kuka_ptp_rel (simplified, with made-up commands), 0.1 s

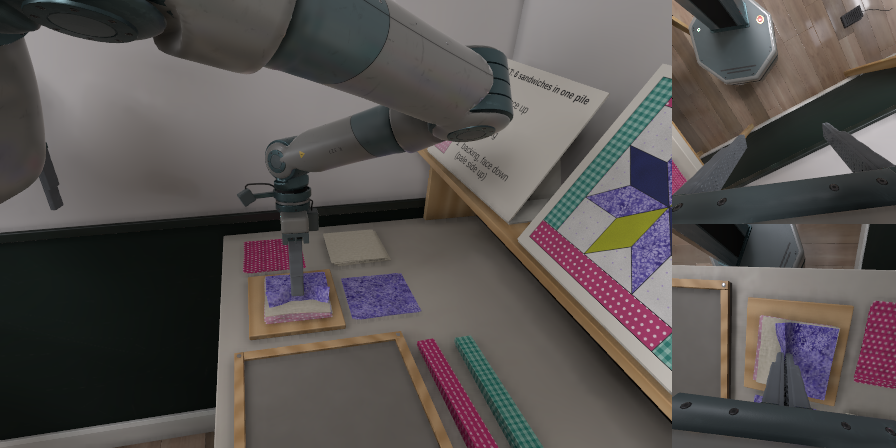R joints 62 44 -103 104 -111 72 -41, 447 -263 44, -19 -6 -98, 94 28 -20, 2. L joints 25 43 -34 128 55 -115 54, 443 277 193, 0 0 -100, 0 100 0, 128. Torso joints 859. Base. Camera -222 -438 598, 85 13 -51, 15 -99 1

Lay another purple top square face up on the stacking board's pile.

R: PTP_REL {A1 -0.87, A2 1.49, A3 -0.03, A4 2.31, A5 -3.87, A6 -1.63, A7 2.01}
R: GRIP(3.3)
